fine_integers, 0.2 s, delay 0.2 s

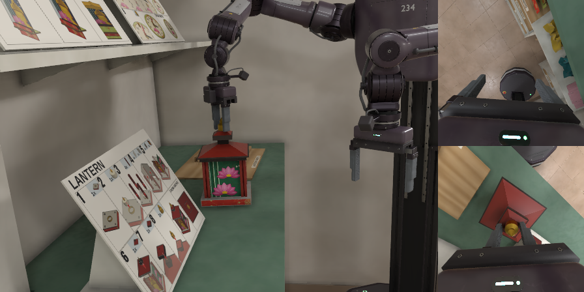R 505 -357 229, 0 0 -100, 17 99 0, 38. L 503 143 160, 0 0 -100, 0 -100 0, 110. Base. Camera 1336 541 479, -65 -72 -25, -73 68 -7
50481,-35660,22898,2607,31298,-52,3780,50348,14349,15976,-31411,-3,45,11000,0,0,0

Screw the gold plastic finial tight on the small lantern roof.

50352,-35645,22984,-10303,29669,-160,3780,50292,14394,15991,-31422,-2,23,11000,1,-1,0
